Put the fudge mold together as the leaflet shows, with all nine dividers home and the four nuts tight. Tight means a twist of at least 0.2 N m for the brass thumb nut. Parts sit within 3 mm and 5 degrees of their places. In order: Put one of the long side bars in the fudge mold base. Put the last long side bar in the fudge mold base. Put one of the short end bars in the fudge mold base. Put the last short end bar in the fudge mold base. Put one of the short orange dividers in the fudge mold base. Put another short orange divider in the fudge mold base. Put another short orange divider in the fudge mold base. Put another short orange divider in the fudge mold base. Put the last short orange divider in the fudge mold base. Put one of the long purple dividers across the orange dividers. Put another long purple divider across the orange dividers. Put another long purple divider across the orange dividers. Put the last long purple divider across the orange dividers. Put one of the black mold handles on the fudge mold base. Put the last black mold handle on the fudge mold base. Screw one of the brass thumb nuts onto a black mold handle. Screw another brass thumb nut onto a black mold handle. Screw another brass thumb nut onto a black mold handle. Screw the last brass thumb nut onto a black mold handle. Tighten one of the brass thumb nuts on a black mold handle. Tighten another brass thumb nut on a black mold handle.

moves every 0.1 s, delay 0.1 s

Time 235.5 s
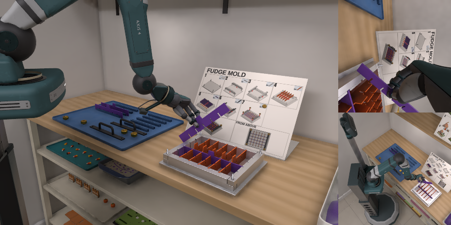C519 R525586467561573468550495586000t515543624i523553625m507554625e462460450

R512509490500503499500
R512509490500503500500
R512510490500503500500
R512511490
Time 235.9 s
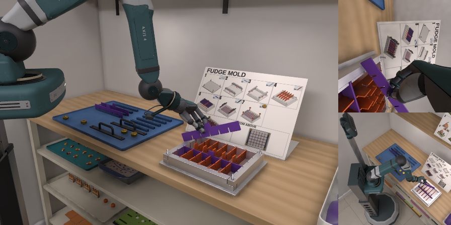C519 R530590462560572466554495584000t516542624i524553625m506554626e466465448

R511513490499502500500
R509514491500502500500
R507514493500502500500
R505512495
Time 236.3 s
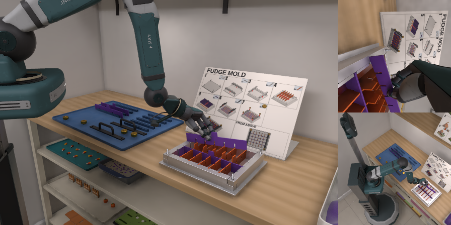C519 R534596459559573464556495582000t516543624i524553625m506554626e470470447

R504507497
hold
R500498497501502501500
R501495495503504503500
